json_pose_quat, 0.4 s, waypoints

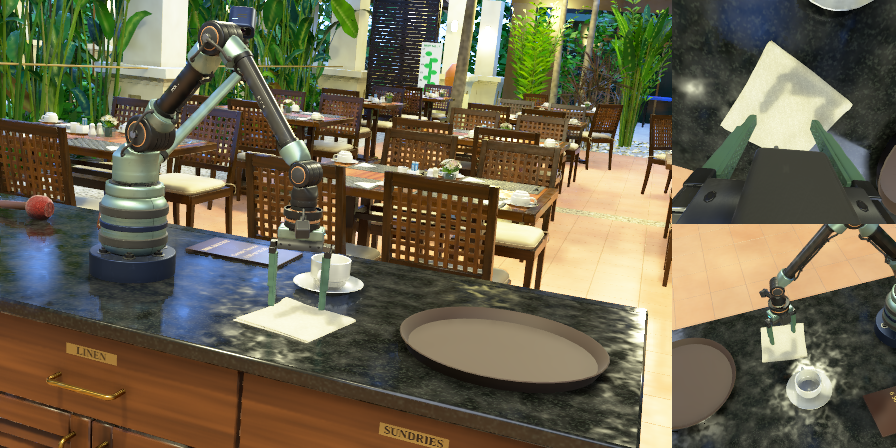R 415 -81 39, 0 0 -100, 95 32 0, 80. Camera 968 -1354 492, -35 91 -21, 92 37 8
{"arm": {"position": [0.415, -0.081, 0.039], "rotation": [0.001, 0.582, 0.813, 0.001], "gripper": 0.080}}

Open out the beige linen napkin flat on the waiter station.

{"arm": {"position": [0.414, -0.079, 0.029], "rotation": [0.000, 0.586, 0.811, 0.000]}}
